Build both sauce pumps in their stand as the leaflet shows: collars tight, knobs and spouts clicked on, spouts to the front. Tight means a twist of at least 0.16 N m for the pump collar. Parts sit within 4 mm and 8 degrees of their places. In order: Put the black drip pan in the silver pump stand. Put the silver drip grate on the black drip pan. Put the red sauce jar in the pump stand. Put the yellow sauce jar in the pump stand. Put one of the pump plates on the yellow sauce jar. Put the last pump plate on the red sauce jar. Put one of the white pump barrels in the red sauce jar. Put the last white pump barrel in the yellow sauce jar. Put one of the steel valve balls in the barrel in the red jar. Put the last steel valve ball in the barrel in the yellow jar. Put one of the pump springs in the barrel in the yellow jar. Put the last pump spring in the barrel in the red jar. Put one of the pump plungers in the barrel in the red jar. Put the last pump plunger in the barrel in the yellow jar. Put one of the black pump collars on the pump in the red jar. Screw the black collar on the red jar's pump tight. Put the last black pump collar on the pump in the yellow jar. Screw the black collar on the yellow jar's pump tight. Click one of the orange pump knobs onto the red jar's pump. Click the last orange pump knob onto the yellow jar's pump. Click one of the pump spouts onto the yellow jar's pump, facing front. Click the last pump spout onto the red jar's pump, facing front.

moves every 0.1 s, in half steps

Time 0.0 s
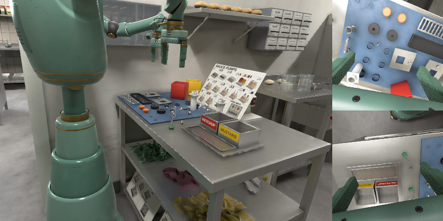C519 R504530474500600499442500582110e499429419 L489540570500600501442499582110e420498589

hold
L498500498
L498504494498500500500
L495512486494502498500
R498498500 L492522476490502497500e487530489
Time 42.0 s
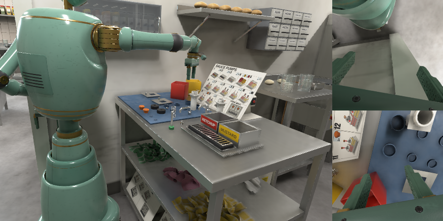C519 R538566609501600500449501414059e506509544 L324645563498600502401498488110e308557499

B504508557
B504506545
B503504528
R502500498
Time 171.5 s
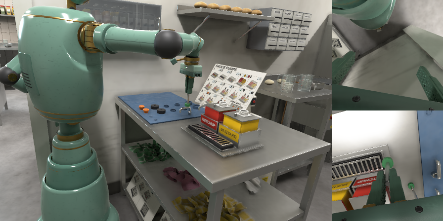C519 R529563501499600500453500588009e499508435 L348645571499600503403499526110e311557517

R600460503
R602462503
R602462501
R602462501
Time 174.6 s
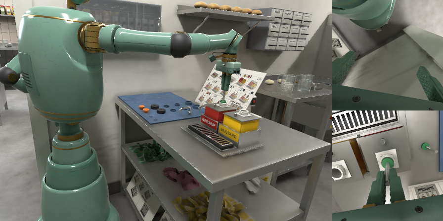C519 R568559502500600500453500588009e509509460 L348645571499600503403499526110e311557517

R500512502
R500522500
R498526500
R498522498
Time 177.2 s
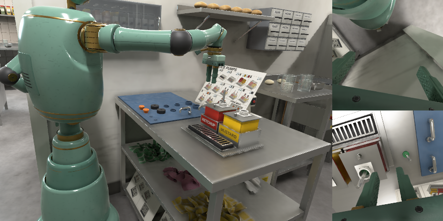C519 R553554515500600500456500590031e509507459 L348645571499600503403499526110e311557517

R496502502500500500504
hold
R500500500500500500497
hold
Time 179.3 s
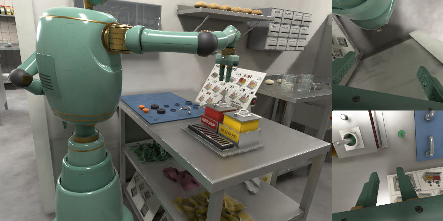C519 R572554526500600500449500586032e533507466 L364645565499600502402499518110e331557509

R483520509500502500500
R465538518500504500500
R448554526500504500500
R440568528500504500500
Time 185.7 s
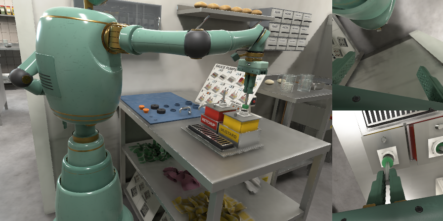C519 R584555472500600499453501588008e522507436 L364645565499600502402499518110e331557509

R498516502
R498516500
R498514500
R498510500
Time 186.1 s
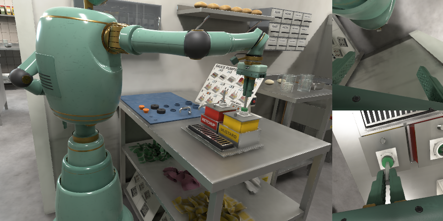C519 R583558473500600499453500588008e521507436 L364645565499600502402499518110e331557509

R500506500
hold
hold
hold
R498506500
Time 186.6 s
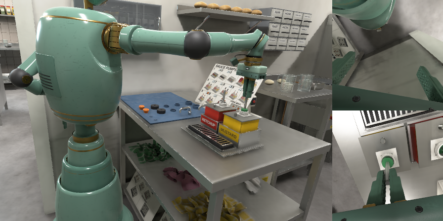C519 R583559473500600499453501588008e521507436 L364645565499600502402499518110e331557509

R500514500
R500522500
R500526502
R500522500
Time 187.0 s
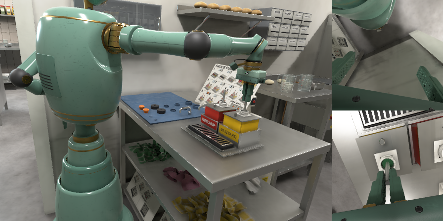C519 R583564473500600499453501588008e521508436 L364645565499600502402499518110e331557509

R500514500
hold
hold
hold
R500500500502500500514
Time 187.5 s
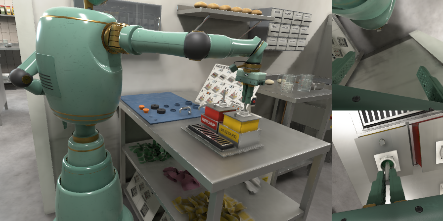C519 R583565473500600499453501588008e521508436 L364645565499600502402499518110e331557509

R500500500502500500511
hold
hold
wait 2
R498484500
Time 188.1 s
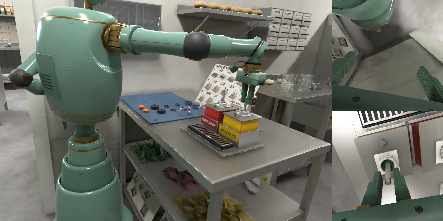C519 R584565473500600500453500588019e521508436 L364645565499600502402499518110e331557509

R496468504
R489446511
R476438524498500500506
R453468545498494500500
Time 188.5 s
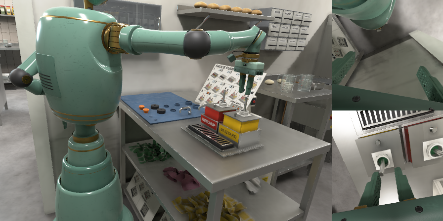C519 R580554476500600500452500588025e521507435 L364645565499600502402499518110e331557509

R436508566500488500504
R427532575500488502500
R425534579500488502504
R423534579500488502500
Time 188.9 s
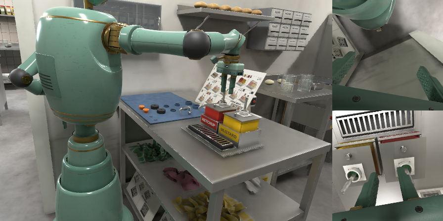C519 R565560492500600499445501583033e521507434 L364645565499600502402498518110e331557509

R425536577500488502504
R425536577502488502500
R425536579502488502505e520504531
R425536577500488502500
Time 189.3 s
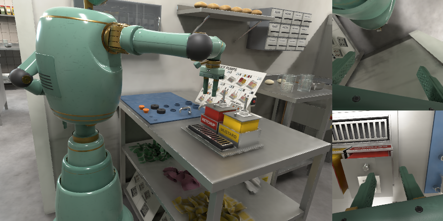C519 R550568508500600499438500578042e524509439 L364645565499600502402498518110e331557509

R427534575500488500504
R425536575500488500500
R425534577502488500504
R423534577502490502500
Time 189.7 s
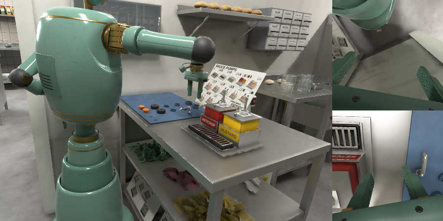C519 R534575524500600499431501573050e529512451 L364645565499600502402499518110e331557509

R421534578500490502504
R421534578500488500500
R421534578502488500504
R423534575502488500500
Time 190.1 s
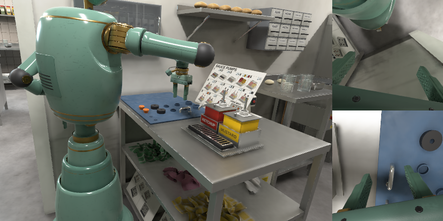C519 R518583540500600499426501567059e532518468 L364645565499600502402498518110e331557509

R425534575500488500504
R425534573500488500500
R427532575502488500504
R427534573502488502500
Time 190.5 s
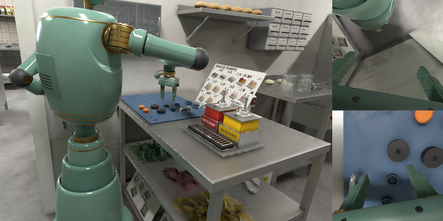C519 R502590556500600499420501560067e531524488 L364645565499600502402498518110e331557509

R427536573502490502504
R429534573502490500500
R433528571502490500500
R450520554500492500500
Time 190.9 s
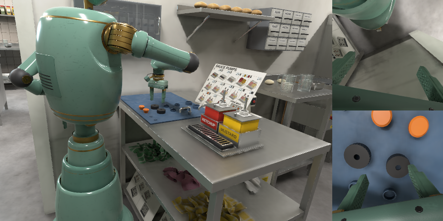C519 R489596569500600499417501555071e525530507 L364645565499600502402498518110e331557509

R468512532
R487504515502498500500
R498500504502498500504
hold
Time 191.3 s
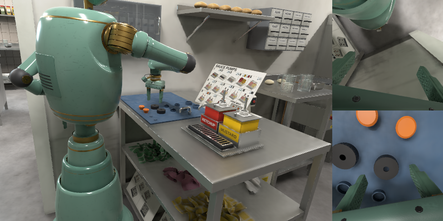C519 R485598573500600499415501553075e521531513 L364645565499600502402499518110e331557509

R500500500500500500497
R500500500
hold
hold
R500504500
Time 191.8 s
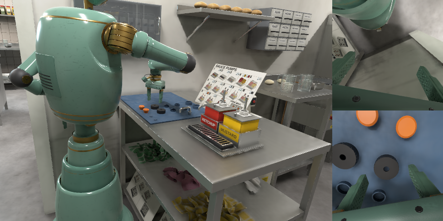C519 R485598573500600499415501553072e522531513 L364645565499600502402499518110e331557509

R502510498
R504522498
R506530498
R502534498
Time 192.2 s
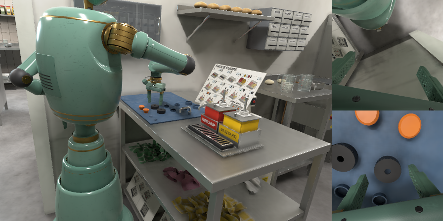C519 R485601573500600499415501553072e521534512 L364645565499600502402499518110e331557509

R500530498
R498522498
R500514500502500500500
R500508500
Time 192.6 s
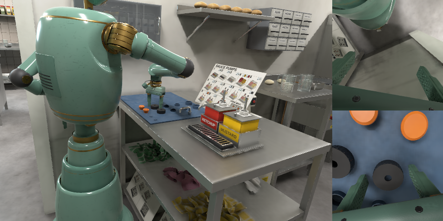C519 R485607573500600499415500553072e520537511 L364645565499600502402499518110e331557509

hold
hold
R500498500500500500460
R500498500500500500460
